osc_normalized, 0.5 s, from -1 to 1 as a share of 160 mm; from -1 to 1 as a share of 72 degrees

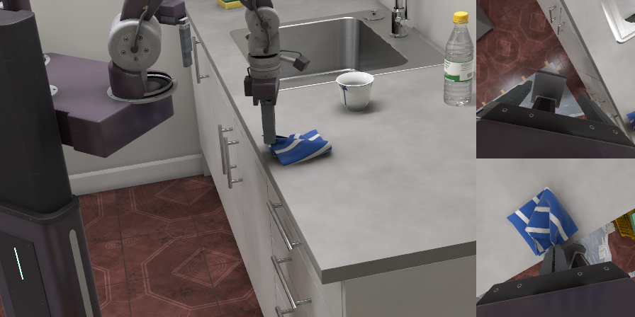R 216 -389 42, -1 1 -100, -89 -45 1, 3. L 343 -24 128, 0 0 -100, 0 -100 0, 110. Camera -1067 -1239 787, 72 53 -46, 55 -83 -9

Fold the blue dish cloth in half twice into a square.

[0.262, 0.090, -0.065, -0.005, 0.000, -0.246, 1.00, 0.000, 0.000, 0.000, 0.000, 0.000, 0.000, -1.00]
